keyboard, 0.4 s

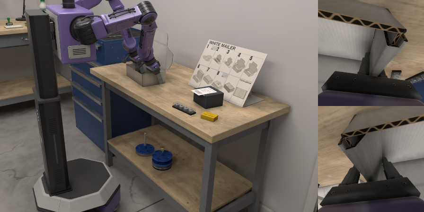R 8 639 1857, 37 91 21, -48 0 88, 64. L -103 646 2060, 36 91 20, -48 0 87, 13. Base. Camera 670, 1 40 92, 100 -2 0

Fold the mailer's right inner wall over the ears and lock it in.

R> x40 L> x4
